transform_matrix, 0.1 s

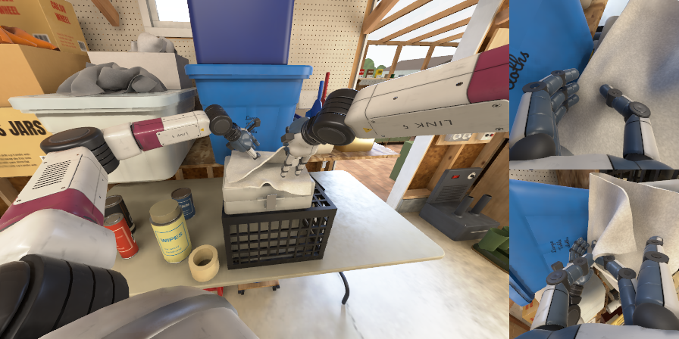R 573 283 1238, 53 67 -52, -32 -41 -85, 0, tips 0 -8 145, 23 84 143, 0 5 147, -23 84 143. L 638 456 1155, 74 -4 -67, -41 -82 -40, 31, tips 0 18 145, 23 -31 146, 0 -31 147, -23 -31 146. Head 38 28. Camera 125 57 1420, 69 55 -47, 62 -79 0
right matrix: 0.785 -0.320 0.530 0.573 -0.619 -0.412 0.669 0.283 0.004 -0.853 -0.521 1.238; gripper: 0.000; thumb: 0.000 -0.008 0.145; index: 0.023 0.084 0.143; middle: 0.000 0.005 0.147; ring: -0.023 0.084 0.143
left matrix: 0.531 -0.409 0.742 0.638 -0.571 -0.820 -0.043 0.456 0.626 -0.401 -0.669 1.155; gripper: 0.031; thumb: 0.000 0.018 0.145; index: 0.023 -0.031 0.146; middle: 0.000 -0.031 0.147; ring: -0.023 -0.031 0.146
head: 0.668 0.490

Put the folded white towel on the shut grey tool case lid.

right matrix: 0.785 -0.337 0.519 0.581 -0.619 -0.425 0.660 0.291 -0.002 -0.840 -0.543 1.244; thumb: 0.000 0.020 0.128; index: 0.023 0.089 0.140; middle: 0.000 -0.035 0.118; ring: -0.023 0.089 0.140
left matrix: 0.531 -0.407 0.744 0.643 -0.571 -0.820 -0.041 0.460 0.626 -0.403 -0.667 1.155; index: 0.023 -0.032 0.147; ring: -0.023 -0.032 0.147
